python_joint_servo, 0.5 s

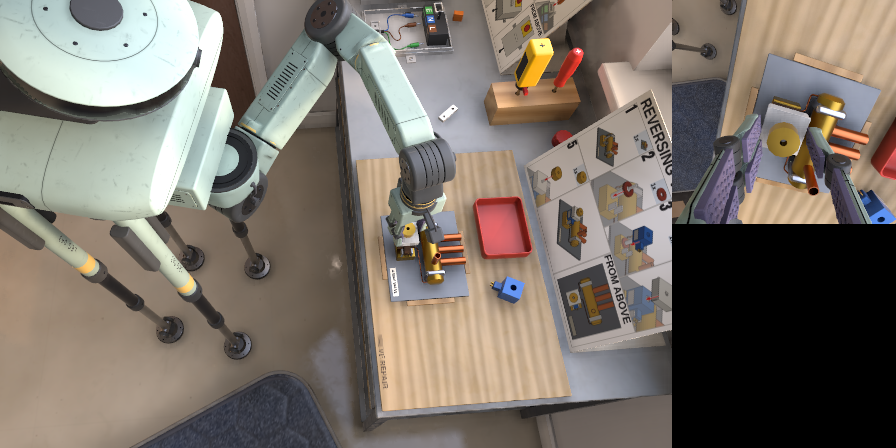R joints -66 113 66 122 58 96 -3, 581 -14 106, 1 0 -100, 85 52 1, 43. Torso joints 558. Base. Camera 510 -438 1053, -7 39 -92, 98 17 0
arm.servo_j([-1.161, 1.973, 1.146, 2.125, 1.020, 1.684, -0.059])
arm.gripper.move(0.043)
torso.move(0.558)
base.move(0.000, 0.000, 0.000)

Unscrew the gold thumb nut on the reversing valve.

arm.gripper.move(0.003)
